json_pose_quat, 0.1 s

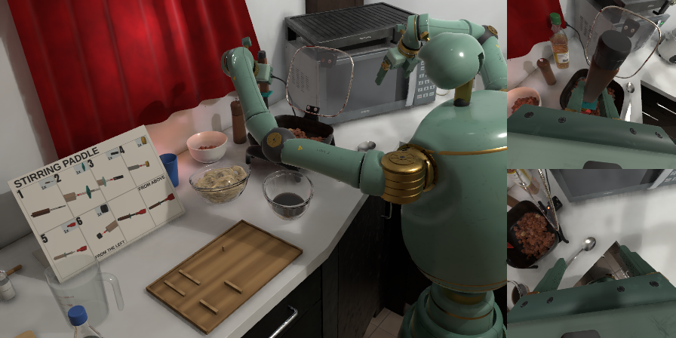R 441 -202 1194, 48 -12 -87, -26 -96 -1, 98. L 683 140 1228, 37 -73 -57, -89 -45 0, 26. Base. Camera -498 1089 1801, 69 -51 -51, -63 -77 -8
{"right": {"position": [0.441, -0.202, 1.194], "rotation": [0.028, 0.958, -0.130, 0.254], "gripper": 0.098}, "left": {"position": [0.683, 0.140, 1.228], "rotation": [0.244, 0.755, -0.464, 0.395], "gripper": 0.026}, "base": [0.000, 0.000, 0.000]}

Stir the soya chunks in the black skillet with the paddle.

{"left": {"position": [0.683, 0.137, 1.207], "rotation": [0.243, 0.755, -0.464, 0.395], "gripper": 0.000}}
